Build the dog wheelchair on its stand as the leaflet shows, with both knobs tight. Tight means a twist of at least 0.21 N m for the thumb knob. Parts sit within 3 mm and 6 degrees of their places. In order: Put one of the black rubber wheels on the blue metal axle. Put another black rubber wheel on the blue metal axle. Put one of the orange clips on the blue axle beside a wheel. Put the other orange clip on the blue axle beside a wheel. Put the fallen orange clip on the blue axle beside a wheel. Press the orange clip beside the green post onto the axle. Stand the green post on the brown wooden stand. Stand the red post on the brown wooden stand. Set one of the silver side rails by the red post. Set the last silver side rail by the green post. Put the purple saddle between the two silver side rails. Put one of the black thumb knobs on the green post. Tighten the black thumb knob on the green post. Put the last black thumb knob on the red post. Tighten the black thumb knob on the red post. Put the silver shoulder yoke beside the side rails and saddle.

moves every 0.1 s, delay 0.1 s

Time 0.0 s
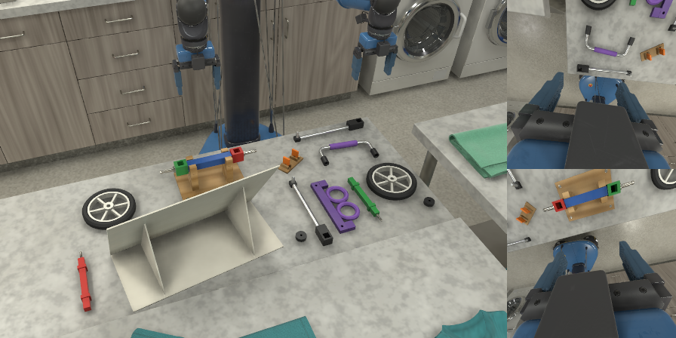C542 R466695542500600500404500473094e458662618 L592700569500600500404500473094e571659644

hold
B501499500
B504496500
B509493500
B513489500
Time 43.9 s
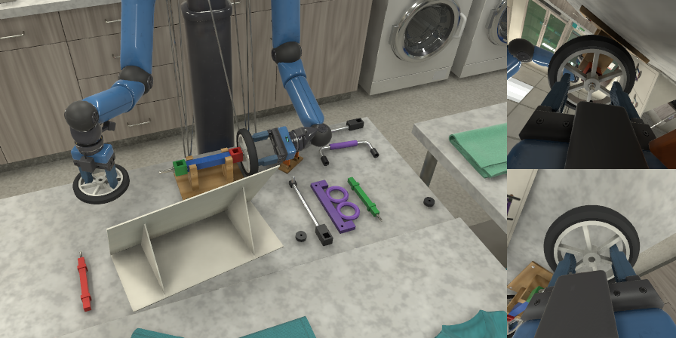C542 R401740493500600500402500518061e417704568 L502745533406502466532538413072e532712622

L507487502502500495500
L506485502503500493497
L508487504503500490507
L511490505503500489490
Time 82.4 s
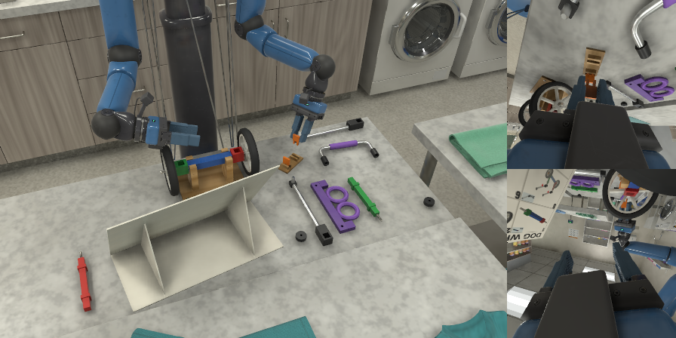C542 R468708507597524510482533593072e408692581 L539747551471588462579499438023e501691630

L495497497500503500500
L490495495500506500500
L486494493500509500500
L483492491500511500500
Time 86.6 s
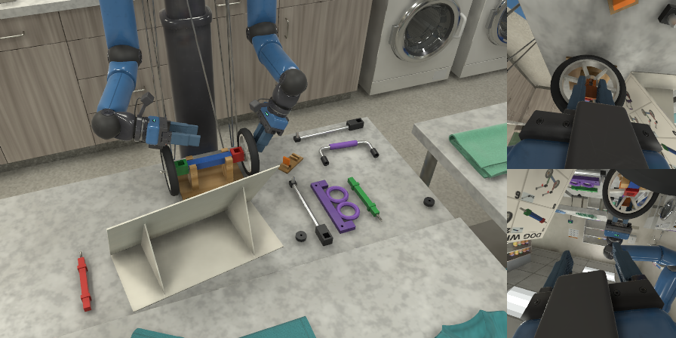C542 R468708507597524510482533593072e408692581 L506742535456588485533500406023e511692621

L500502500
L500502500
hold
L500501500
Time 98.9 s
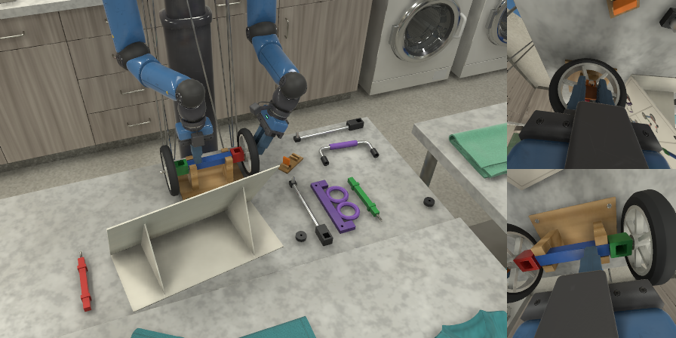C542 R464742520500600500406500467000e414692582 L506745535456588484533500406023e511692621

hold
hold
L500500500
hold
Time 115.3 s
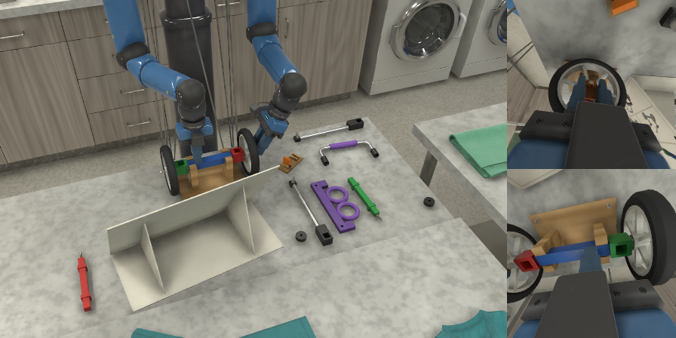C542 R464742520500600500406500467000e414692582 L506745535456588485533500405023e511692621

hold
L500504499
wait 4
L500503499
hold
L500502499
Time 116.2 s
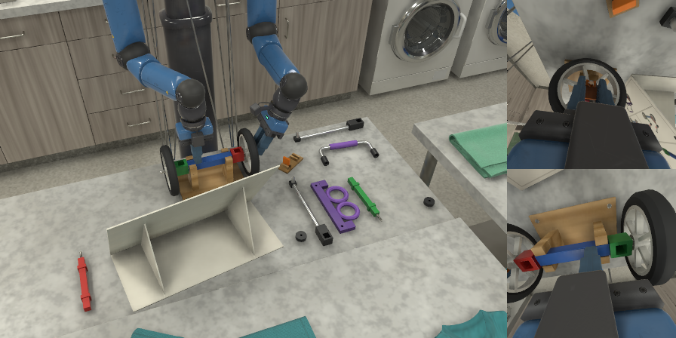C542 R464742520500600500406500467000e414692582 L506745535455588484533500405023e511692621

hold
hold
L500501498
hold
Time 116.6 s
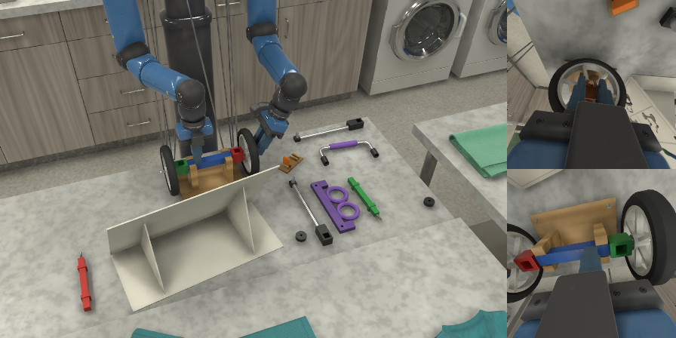C542 R464742520500600500406500467000e414692582 L506745535455588485533500405023e511692621

L500501498500500500514
L500501499500500500506
hold
hold
hold
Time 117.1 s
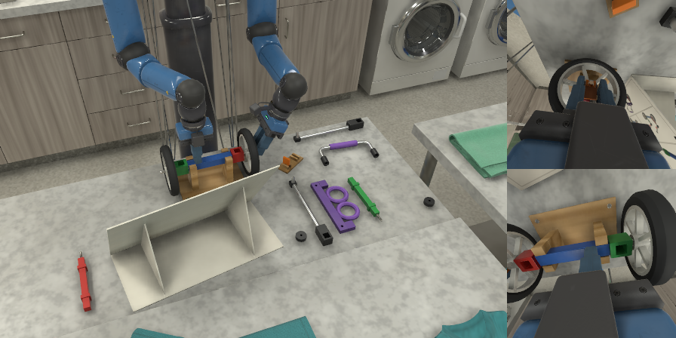C542 R464742520500600500406500467000e414692582 L506745535455588485533500405033e511692621

hold
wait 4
L500500499500500500481
hold
hold
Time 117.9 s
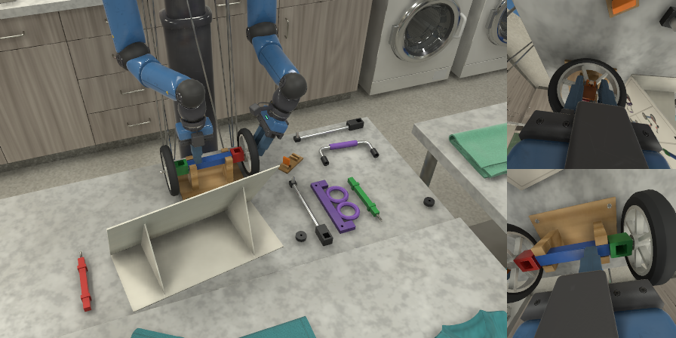C542 R464742520500600500406500467000e414692582 L506745535456588485533500405029e511692621

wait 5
R500507500
R500508500
R500509500
R500510500
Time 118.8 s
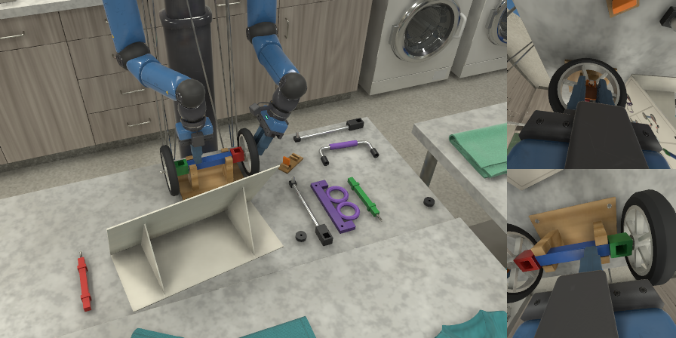C542 R464742520500600500406500467000e414692582 L506745535456588485533500405023e511692621

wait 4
L500502498
L500503499
L500503499
L500504499
L500505499
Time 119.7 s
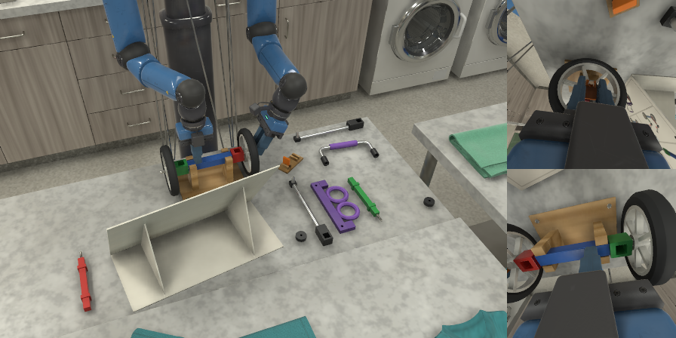C542 R464742520500600500406500467000e415692582 L506745535455588484533500405023e511692621

L501506499
L501507499
L500508499
L500509499
L500510499
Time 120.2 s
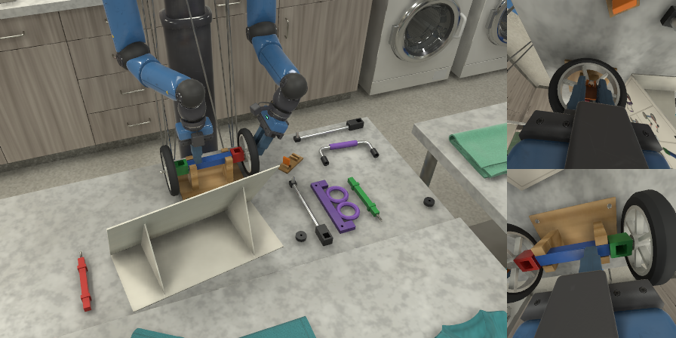C542 R464742520500600500406500467000e415692582 L506745535455588484532499405023e511692621

hold
L500511500
L500512500
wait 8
L500511500
L501509499
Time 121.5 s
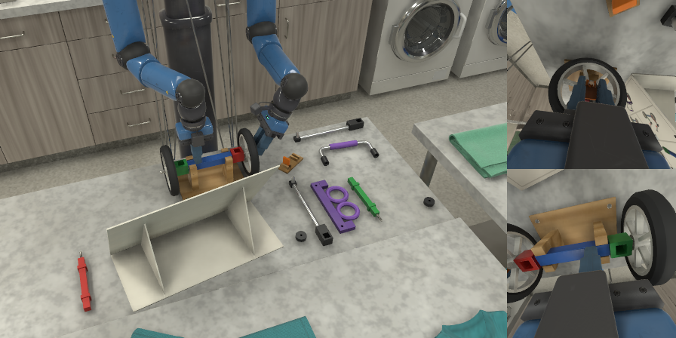C542 R464742520500600500406500467000e415692582 L506745535454587483532499405023e511692621

L501508499
L500507499
L500506499
L500504499
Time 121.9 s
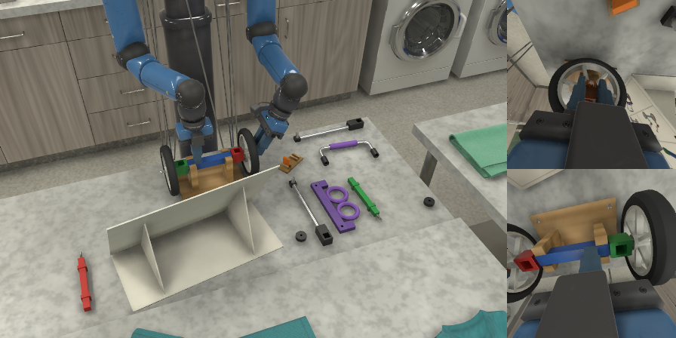C542 R464742520500600500406500467000e415692582 L506745535455588484532499405023e511692621

L500503499
hold
L500502499
hold
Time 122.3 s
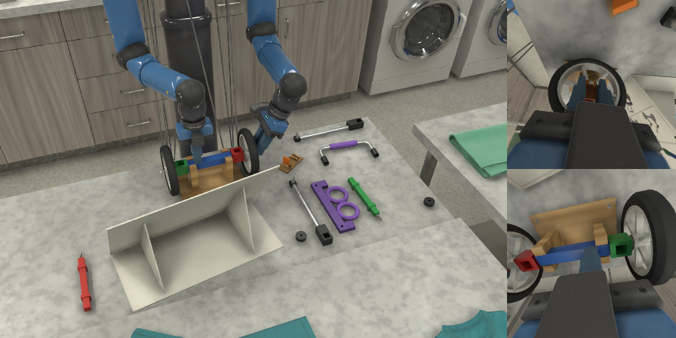C542 R464742520500600500406500467000e415692582 L506745535455588484533500405023e511692621

hold
L500502499501500500515
L500502499501500500506
hold
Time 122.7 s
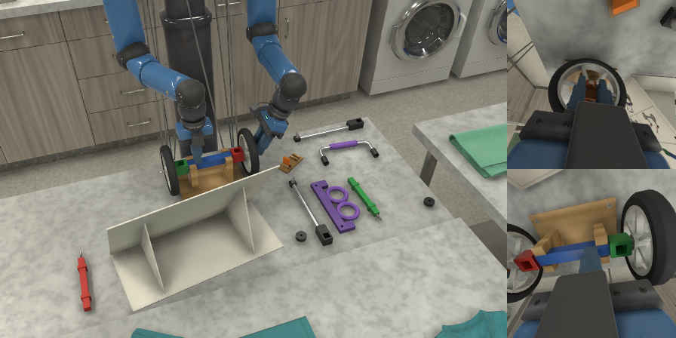C542 R464742520500600500406500467000e415692582 L506745535455588485533500405023e511692621

hold
hold
hold
hold
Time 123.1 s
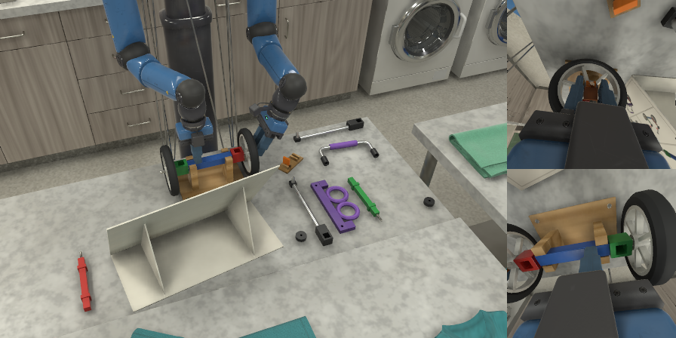C542 R464742520500600500406500467000e414692582 L506745535456588485533500405029e511692621

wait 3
R500509500
R500509500500500500514
R500506500500500500506
R500503500500500500509
R498498499
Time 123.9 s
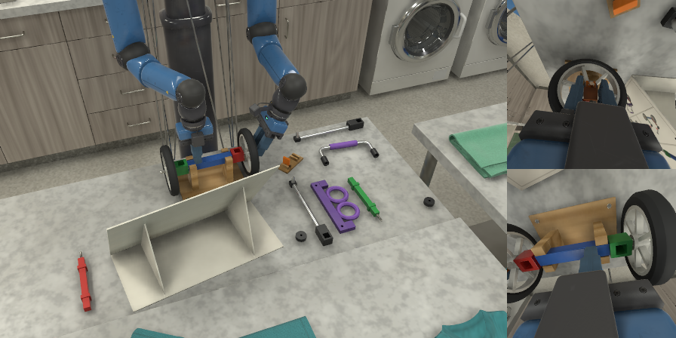C542 R465742521501600500406501467003e414692582 L506745535456588485533500405029e511692621

R495492499500499500508
R498484499
R500480500500500500517
R501480500
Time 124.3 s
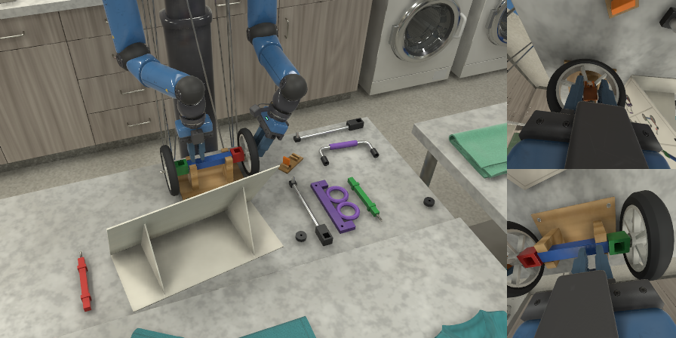C542 R464739520501600500406501466018e414692582 L506746534456588485533501405029e511692620

R501481500500500501506
R501483500
R500487500500500500503
R499491500
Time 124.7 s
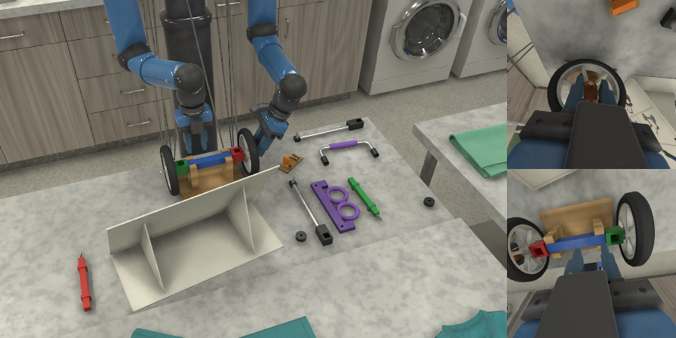C542 R464730520500600500406500467033e416691581 L506746535455588485533501405029e511692621

R499494500
hold
hold
hold
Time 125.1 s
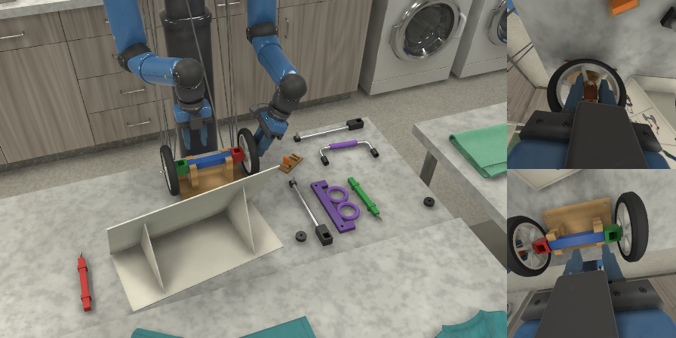C542 R464727520500600500406500467036e416691580 L506746535456588485533501405029e511692621

hold
hold
L500500500499500500506
hold
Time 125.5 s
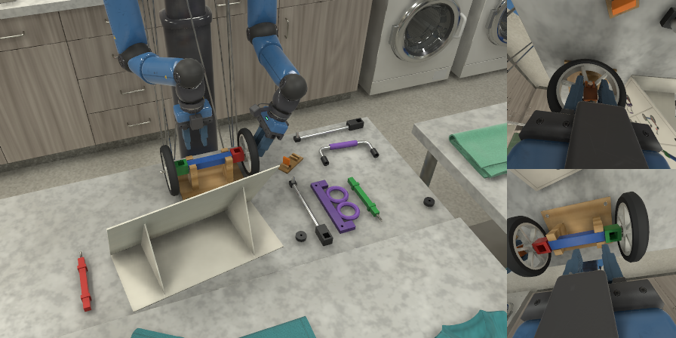C542 R464727520500600500406500467036e416691580 L506746535455588485533501405029e511692621

hold
hold
hold
hold
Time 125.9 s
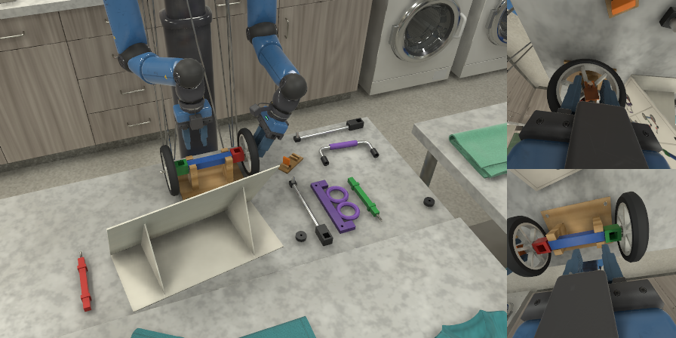C542 R464727520500600500406500467036e416691580 L506746535455588484533500405035e511692621

hold
hold
hold
hold
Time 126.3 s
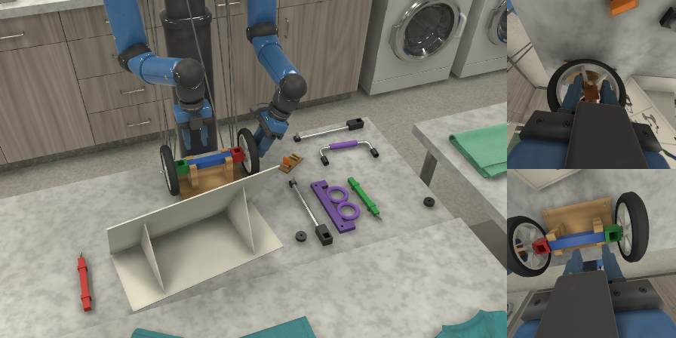C542 R464727520500600500406500467036e416691580 L506746535455588484533500405035e511692621

L500500501
hold
hold
L500498500
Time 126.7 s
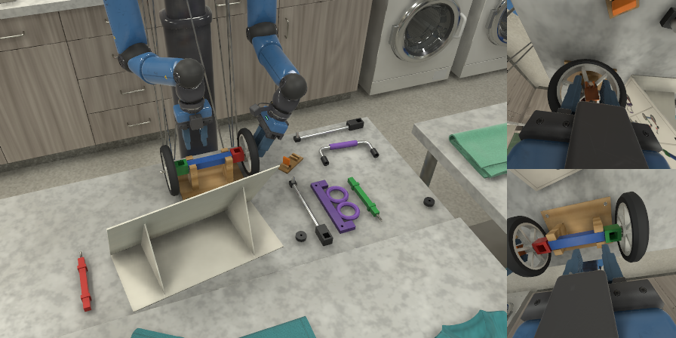C542 R464727520500600500406500467036e416691580 L506746535455588484533500405035e511692621

L500496500
L500495500
L500496501
L501496501
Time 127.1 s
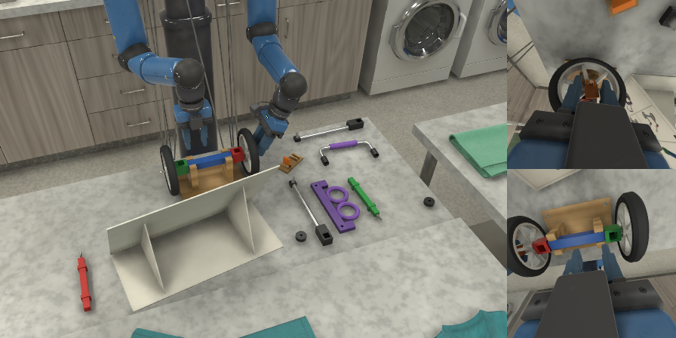C542 R464727520500600500406500467036e416691580 L506744535455588484533500405035e511692621

L501496501
L500497501
L499499502
L499500502
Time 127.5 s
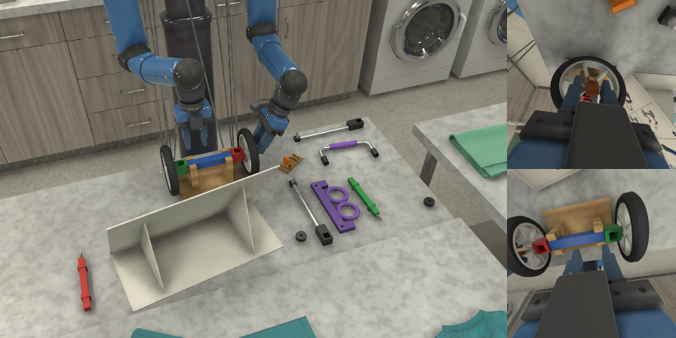C542 R464727520500600500406500467036e416691580 L507743535455588484533500405035e511692621

L499500502
hold
L499499502
hold
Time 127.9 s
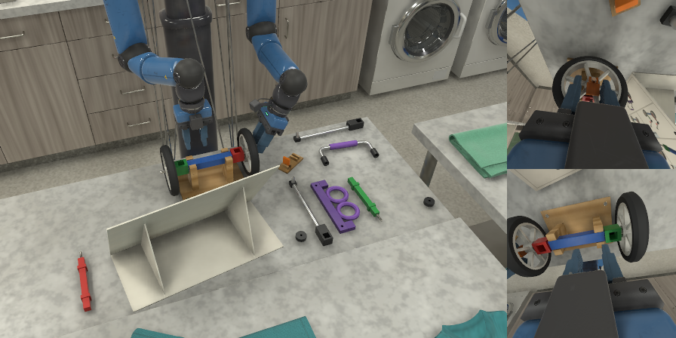C542 R464727520500600500406500467036e416691580 L506743536455588484533500405035e511692622

L500500501
L500500501
hold
hold
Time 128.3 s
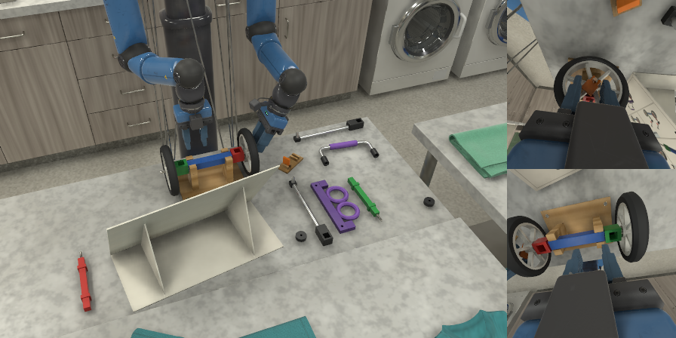C542 R464727520500600500406500467036e416691580 L506743537455588484533500405035e511692623

hold
hold
L500500501
hold
hold
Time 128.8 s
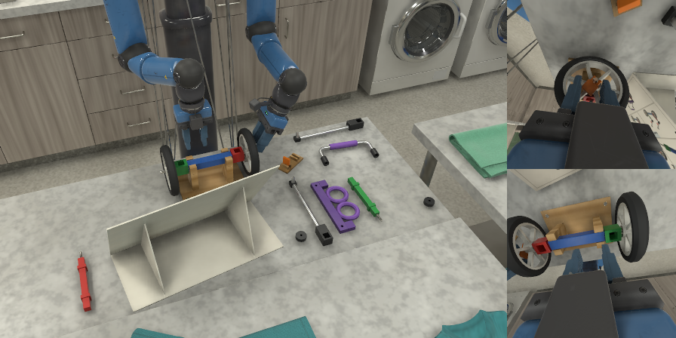C542 R464727520500600500406500467036e416691580 L506743537455588484533500405035e511692623

hold
L499500499
hold
hold
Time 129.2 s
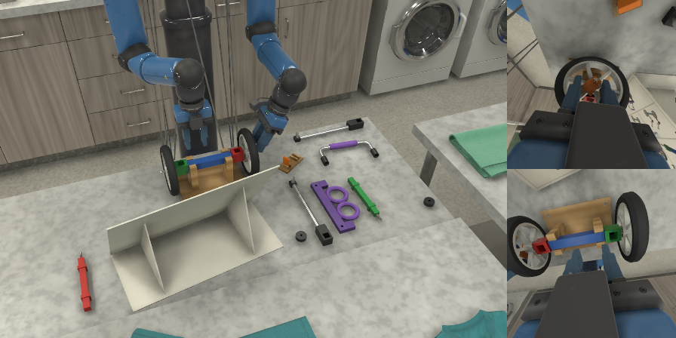C542 R464727520500600500406500467036e416691580 L506743537455588484533500405035e511692623

hold
L499499500
hold
L499500500
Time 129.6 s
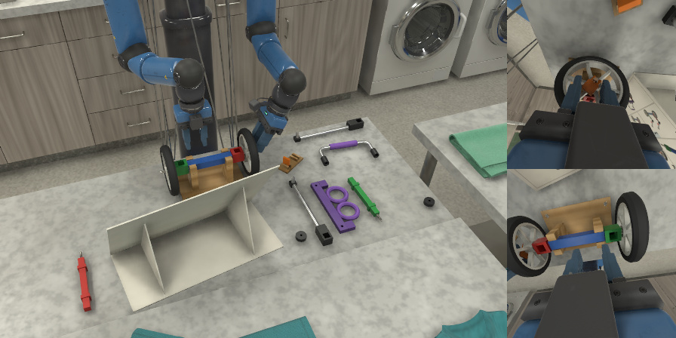C542 R464727520500600500406500467036e416691580 L506743537455588484533500405035e511692623

hold
L500500499
hold
hold
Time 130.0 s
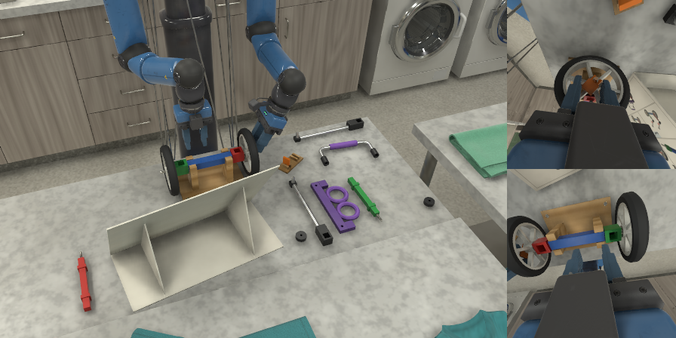C542 R464727520500600500406500467036e416691580 L505743536455588485533500405035e511692623

hold
hold
hold
L500500499
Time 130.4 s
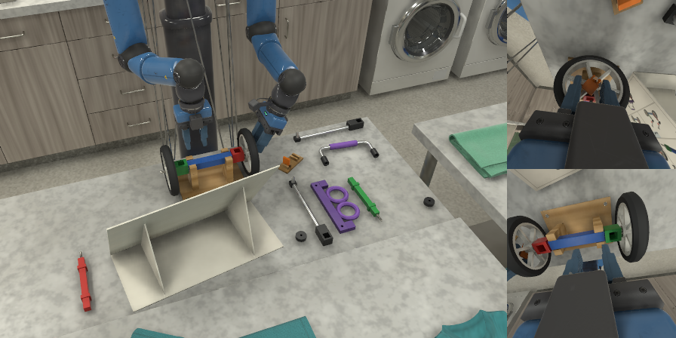C542 R464727520500600500406500467036e416691580 L506743536455588484533500405035e511692623

L501500499
L501499499
L501499499
hold
